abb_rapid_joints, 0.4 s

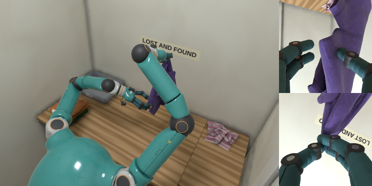R joints 169 57 -66 80 76 -104 -66, 518 -113 1389, 88 0 -47, -23 87 -44, 0, tips 0 -4 146, 12 -5 144, -12 6 148. L joints 117 60 -43 124 -107 61 133, 478 -64 1118, 48 -77 -41, 85 53 0, 36, tips 0 27 145, 12 -26 146, -12 -26 146. Torso joints 336. Base. Camera -280 -504 1885, 65 43 -63, 58 -82 4
T_ROB_R: MoveAbsJ [169.4,56.8,-65.8,80.4,76.2,-104.2,-65.9], vmax, fine, tool0;
T_ROB_R: g_MoveTo 0.0;
T_ROB_R: Set_thumb [0.0,-4.4,145.8];
T_ROB_R: Set_index [11.5,-4.7,143.7];
T_ROB_R: Set_middle [-11.5,6.3,147.7];
T_ROB_L: MoveAbsJ [117.0,59.7,-42.9,124.5,-106.9,60.8,133.0], vmax, fine, tool0;
T_ROB_L: g_MoveTo 36.3;
T_ROB_L: Set_thumb [0.0,27.3,145.2];
T_ROB_L: Set_index [11.5,-26.3,146.3];
T_ROB_L: Set_middle [-11.5,-26.0,146.3];
Set_torso [335.7];
Set_base [0.0,0.0,0.0];

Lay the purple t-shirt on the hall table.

T_ROB_R: g_MoveTo 0.2;
T_ROB_R: Set_thumb [0.0,26.3,124.6];
T_ROB_R: Set_index [11.5,-21.5,132.3];
T_ROB_R: Set_middle [-11.5,-22.3,132.0];
T_ROB_L: MoveAbsJ [117.0,59.3,-43.1,124.4,-107.3,60.8,133.2], vmax, fine, tool0;
T_ROB_L: g_MoveTo 28.8;
T_ROB_L: Set_thumb [0.0,21.4,144.2];
T_ROB_L: Set_index [11.5,-21.3,145.3];
T_ROB_L: Set_middle [-11.5,-21.0,145.3];
